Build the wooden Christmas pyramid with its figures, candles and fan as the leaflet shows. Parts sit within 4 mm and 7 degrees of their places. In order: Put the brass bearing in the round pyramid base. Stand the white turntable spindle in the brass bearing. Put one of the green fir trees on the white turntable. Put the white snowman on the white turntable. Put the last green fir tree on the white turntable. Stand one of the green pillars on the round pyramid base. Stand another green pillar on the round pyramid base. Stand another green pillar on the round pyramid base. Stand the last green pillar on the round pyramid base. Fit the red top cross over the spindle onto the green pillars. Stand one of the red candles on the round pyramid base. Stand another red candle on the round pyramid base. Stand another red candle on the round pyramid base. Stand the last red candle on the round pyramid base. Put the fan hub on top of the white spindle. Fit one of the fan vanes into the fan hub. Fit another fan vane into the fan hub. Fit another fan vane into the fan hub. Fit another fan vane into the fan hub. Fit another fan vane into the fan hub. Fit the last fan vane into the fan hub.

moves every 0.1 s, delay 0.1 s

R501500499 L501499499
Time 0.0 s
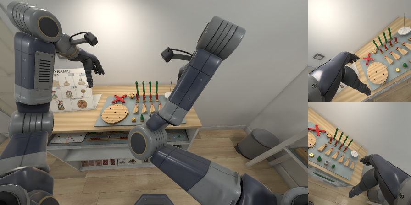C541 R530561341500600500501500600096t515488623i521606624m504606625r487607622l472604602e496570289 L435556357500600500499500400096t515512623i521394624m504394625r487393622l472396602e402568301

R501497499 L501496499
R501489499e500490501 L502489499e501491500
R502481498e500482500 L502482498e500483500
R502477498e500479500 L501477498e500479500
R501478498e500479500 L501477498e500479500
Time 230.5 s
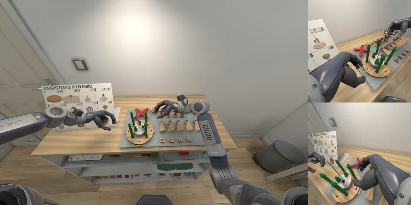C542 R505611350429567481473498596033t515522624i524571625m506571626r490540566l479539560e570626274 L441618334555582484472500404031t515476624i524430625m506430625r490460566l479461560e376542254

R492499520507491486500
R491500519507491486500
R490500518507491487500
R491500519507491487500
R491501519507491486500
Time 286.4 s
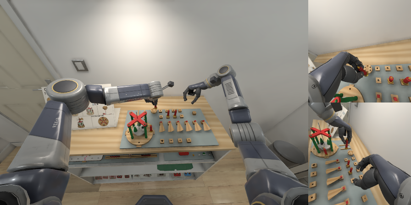C542 R555606374478594474425500566031t515524625i524570626m506570626r490540566l479539560e586588301 L498614376520597510544500410000t514461624i524440626m506451624r489458556l478458551e431551314

L462491497500512500500e458494484
L461492493500511500500
L461494490500511500500t504487495i496515494m501497502
L462496488500511499500t503489496m501496502e462499475
L462497486500511499500
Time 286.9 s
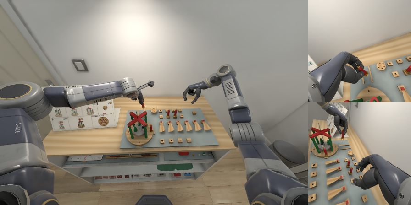C542 R555606374478594474425500566031t515524625i524570626m506570626r490540566l479539560e586588301 L475610373522597505521500402000t515461623i524440626m506451624r489458556l478458551e403548301

L462497486500510500500t503488496
L464498486500510500500m500495502e470502472
L465500484500510500500t503487495
L470503480500509501500t504486495
L477507477500506501500
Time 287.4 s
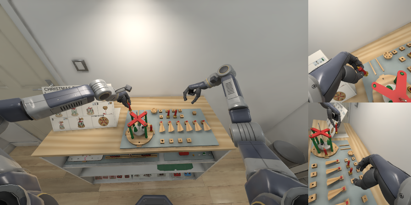C542 R555606374478594474425500566031t515524625i524570626m506570626r490540566l479539560e586588301 L457610365523597502503501400001t514461623i524440626m506450623r489458556l478458551e388548287

L484511472502502501500t504486495i497516494m501496503e485502477
L490514468503499502500t504485495
L494516465502497503500i497517493
L497519465502497503500t504485494e492510485
L503517474m500497501
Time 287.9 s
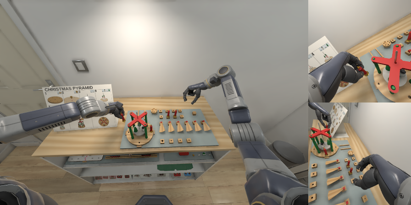C542 R556607374478594474425500566031t515524625i524570626m506570626r490540566l479539560e586588301 L450618349519598505502505400000t514460624i525440626m506450624r489458556l478458551e379552274

L508515484501499501500t504484494i496518493
L512515490t504483493i496518492m500498501
L514515493t504489496i496515494m500497501
L511513496
L507511497i496514495e504508508
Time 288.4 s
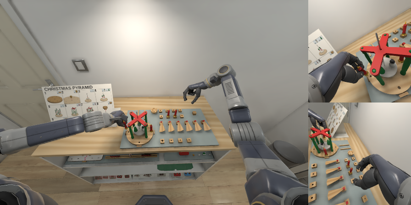C542 R555606374478594474425500566031t515524625i524570626m506570626r490540566l479539560e586588302 L456627342517598507504506400001t514461623i525440626m506450624r489458556l478458551e379561275

L504508498t505488496m501497502
L502505499
hold
hold
hold
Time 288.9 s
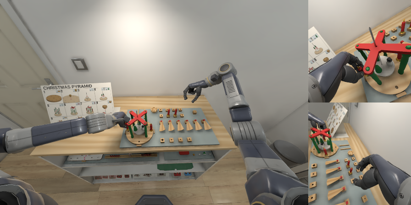C542 R558605374478594474424500565031t515524625i524570626m506570626r490540566l479539560e589588302 L459629342517598507504506400001t515461624i525440626m506450624r489458556l478458551e382562275

hold
hold
L501500499
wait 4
L501500499501500501500
L501502498501500502500
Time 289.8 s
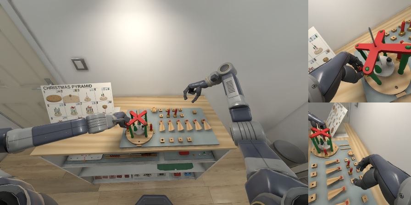C542 R558605374478594474424500565031t515524625i524570626m506570626r490540566l479539560e589588302 L459629342517598507504506400001t515461624i525440626m506450624r489458556l478458551e382562276

L501503497501500502500
hold
L501501498500500501500
hold
hold
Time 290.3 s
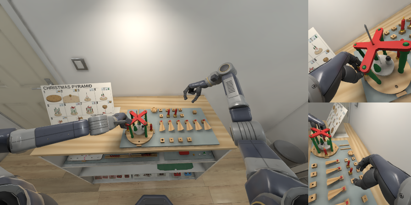C542 R558605374478594474424500565031t515524625i524570626m506570626r490540566l479539560e589588302 L460630341514599508504508400001t515461624i525440626m506450624r489458556l478458551e383563277

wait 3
L499499499
hold
L499500499t506489496
L498500499
L498501499
hold
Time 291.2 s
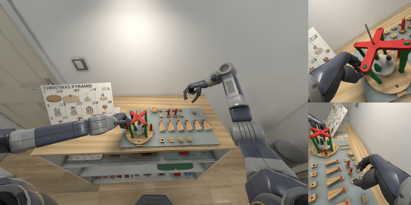C542 R558605374478594474424500565031t515524625i524570626m506570626r490540566l479539560e589588302 L459630341514599508504507400001t515461624i525440626m506450624r489458556l478458551e383563277

hold
hold
hold
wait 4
L501500499
L501501499
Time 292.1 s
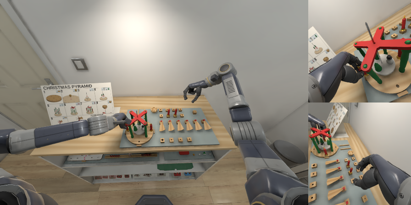C542 R558605374478594474424500565031t515524625i524570626m506570626r490540566l479539560e589588302 L459631341514599508504508400001t516461624i525440626m506450624r489458556l478458551e383564276

L500502499
L500502499
L499502499
L499502499
L500502499
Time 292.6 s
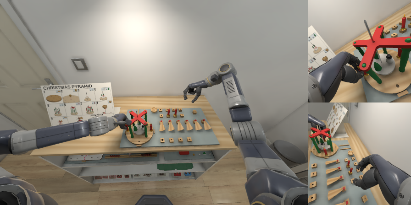C542 R558605374478594474424500565031t515524625i524570626m506570626r490540566l479539560e589588302 L459632341514599508504507400001t516461624i525440626m506450624r489458556l478458551e383565276

L500502499
L500503499
L500503499
L501502499
L501502499
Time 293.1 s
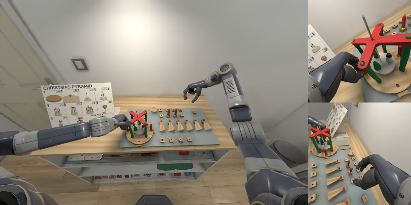C542 R558605374478594474424500565031t515524625i524570626m506570626r490540566l479539560e589588302 L459634341514599508504507400001t516461624i525440626m506450624r489458556l478458551e383566276

L500502498
L500502498t504488496i496516494
Lt504486495i496517493m500498501
L499499499t505483493i496519492m500499500
hold
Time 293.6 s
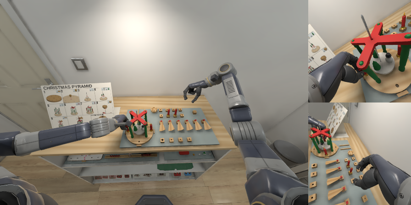C542 R556604373478594474425500566031t515524625i524570626m506570626r490540566l479539560e587587301 L457633340514599508503508400001t515461624i525440626m506450624r489458556l478458551e381566276

L500500499
hold
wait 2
Lt503491497i496510496
Lt500499500i500501500
Lt500501500i500499500m500498500
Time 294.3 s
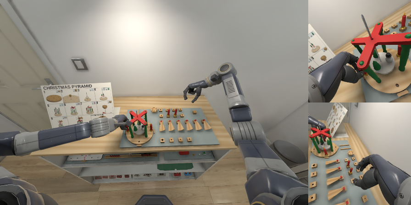C542 R558605374478594474424500565031t515524625i524570626m506570626r490540566l479539560e589588302 L459634341514599508504507400000t515460623i526440626m506449624r489458556l478458551e383567276

Lt500503500i500498500m500497500
Lt500504499i500497499m500495500
Lt500508500i500494499m500488501r500501502l500501502
Lt500512500i499490499m500484501r500501504
Lt500510501i498494500m500488501l501502505
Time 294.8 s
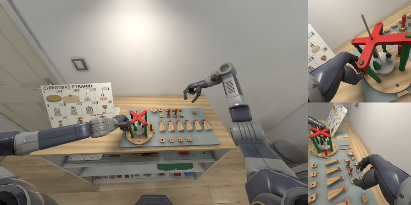C542 R558605374478594474424500565031t515524625i524570626m506570626r490540566l479539560e589588302 L459634341514599508504507400011t515465623i527436625m506443624r490458556l478459552e383567276

Li498498501r500501506l501501503
Lt500503501i498501501
Li499501500r500501505l500500502
Lr500500502
Lr500500502
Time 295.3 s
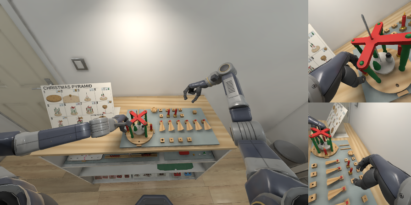C542 R558605374478594474424500565031t515524625i524570626m506570626r490540566l479539560e589588302 L459634341514599508504507400030t515476624i524430626m506432625r490460564l479460556e383567276

Ll500500502
hold
L499497499
L499493499l501500501
L499488499
L498483499
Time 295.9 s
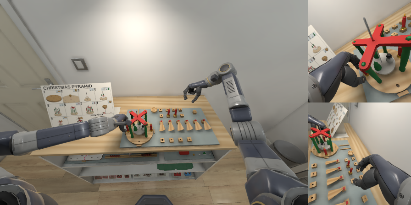C542 R558605374478594474424500565031t515524625i524570626m506570626r490540566l479539560e589588302 L458632341514599508504507400030t515476625i524430625m506432625r490460566l479461559e383566276

L497481500e499482498
Re499496500 L497480501
L496479506
L494476515499500498500
L494474523497500497500
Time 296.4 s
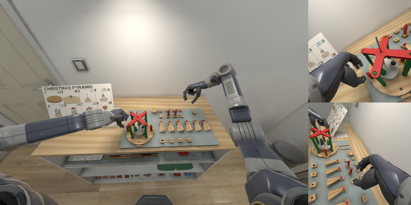C542 R555605374478594474425500566031t515524625i524570626m506570626r490540566l479539560e586587302 L454622344515599508503507400030t515476625i524430625m506431625r490460566l479461559e380556276

L493473530497500496500
L496477532497500496500e508487511
L502480530497500496500
L511483526498497497500
L521489521499492498500e520495528
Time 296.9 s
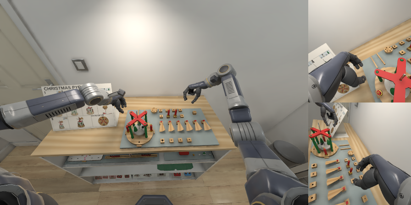C542 R555605374478594474425500566031t515524625i524570626m506570626r490540566l479539560e587587302 L453609361522598502504501400030t515476625i524430625m506431625r490460566l479461559e383548280

L531494516500489499500
L537497514501488499500
L539498513501488499500e535498535
L539498513501488499500
L539498514501488499500e542499531
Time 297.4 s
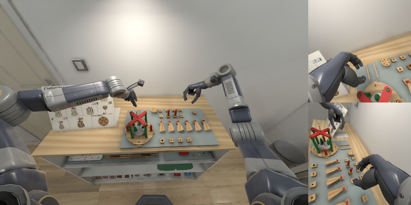C542 R555605374478594474425500566031t515524625i524570626m506570626r490540566l479539560e586588301 L472606370524597506525500403030t515476625i524430625m506431625r490460566l479461559e398546297

L540499514501488500500
L540499512501488500500
L539502508501489499500e546504521
L539504503501489498500
L539506500501489498500
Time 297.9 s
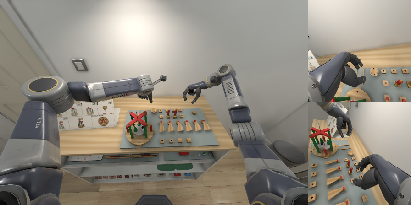C542 R555606374478594474425500566031t515524625i524570626m506570626r490540566l479539560e586588301 L496607377523596513548500413030t515476625i524430625m506431625r490460566l479461559e426548313

L538509498501489499500e546509510
L538511496501489499500
L539510495502490498500
L538512494502490498500e548512501
L531513495501491499500
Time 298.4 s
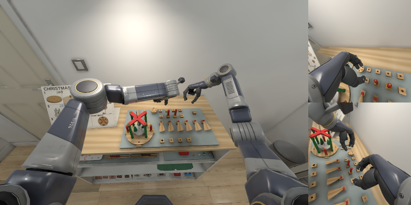C542 R555605374478594474425500566031t515524625i524570626m506570626r490540566l479539560e586587301 L516612376523595519564500423030t515476625i524430625m506431625r490460566l479461559e447552316

L519514496501495499500
L509515498501498499500
L504516499
L501514499500500500500
L501511499
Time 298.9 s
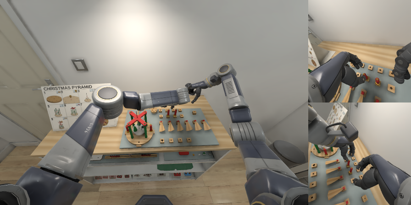C542 R555605374478594474425500566031t515524625i524570626m506570626r490540566l479539560e586587302 L525621376522595522569500428030t515476625i524430625m506431625r490460566l479461559e460558315

L501507499
hold
hold
hold
hold
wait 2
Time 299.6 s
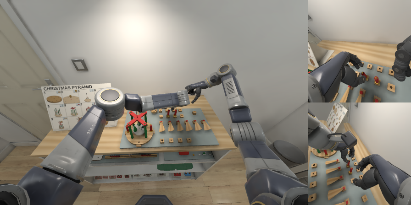C542 R555605374478594474425500566031t515524625i524570626m506570626r490540566l479539560e586587301 L525624376522595521569500428030t515476625i524430625m506431625r490460566l479461559e461560315

L498499498
hold
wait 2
L499502499
L499505499
L500508498
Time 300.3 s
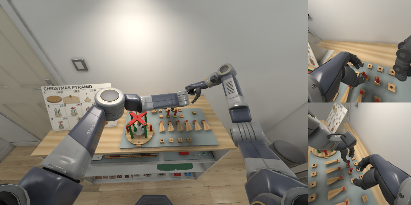C542 R555605374478594474425500566031t515524625i524570626m506570626r490540566l479539560e586587301 L525624376522595521569500428030t515476625i524430625m506431625r490460566l479461559e461560315

L500510498e505504499
Re499498501 L499511499
L499511498e503506499
L499511498
L499508499
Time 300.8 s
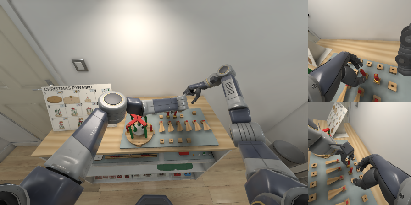C542 R555606374478594474425500566031t515524625i524570626m506570626r490540566l479539560e586588301 L525631375522595521569500428030t515476625i524430625m506431625r490460566l479461559e462564315

L499508498
L499504499
L499502499
hold
hold
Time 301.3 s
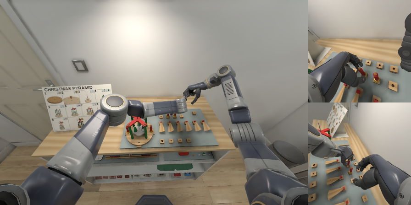C542 R555607374478594474425500566031t515524625i524570626m506570626r490540566l479539560e586588301 L525635375522595522569500428030t515476625i524430625m506431625r490460566l479461559e463567315

Lt500495500i500504500m500503501
Lt500494500i500505500m500504501
Lt500494500i500505500m500505500
Lt500495500i500505500m500506500
Lt500495500i500505500m500506500
Lt500495500i500505500m500505500
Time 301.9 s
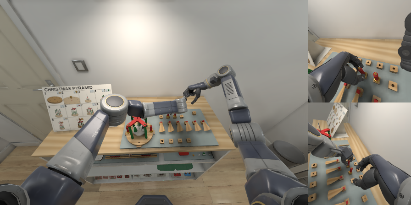C542 R555607374478594474425500566031t515524625i524570626m506570626r490540566l479539560e586588301 L525635375522595521569500428016t515469625i524437625m506438626r490460566l479461559e463567315

Lt500495500i500505500m500506500
Lt500495500i500505500m500506500
Lt500500499i500506500m500501500
Lt500495498i499502499m500502498
Lt501488496i498503498m500505497r500500498l500500498
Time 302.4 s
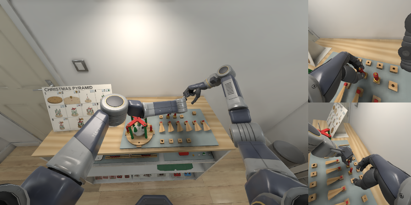C542 R555607374478594474425500566031t515524625i524570626m506570626r490540566l479539560e586588301 L525635375522595522569500428008t515466625i525443626m506443626r490460566l479461559e463566315

Lt502483495i498504498m500507497r500500497
Lt501487496m500506497l501500497
Lm499507497r500500497
L500498498t501489497i499506498r500500497l501500498
L500496498l500500498
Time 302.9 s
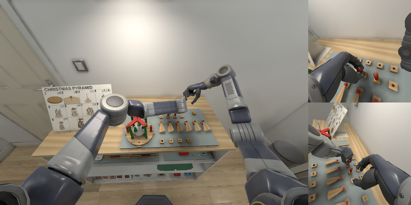C542 R555607374478594474425500566031t515524625i524570626m506570626r490540566l479539560e586588301 L525635375522595521569500428006t515463624i524442626m506442626r490460562l479461556e463566315

L499494499r500500497l500500498
L499493499
L499493498i499505498r500499497l500499498
L499493498
L499494499
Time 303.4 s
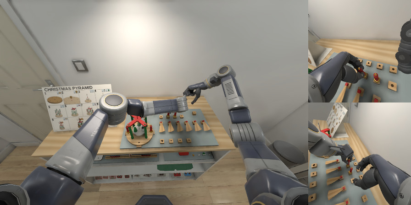C542 R555607374478594474425500566031t515524625i524570626m506570626r490540566l479539560e586588301 L526632375522595521569500428006t515463625i524443625m506442626r490459558l479460553e462565315

L499496499r500499498l500499498
hold
hold
hold
L499499499r500498499e501506500
Le498516499
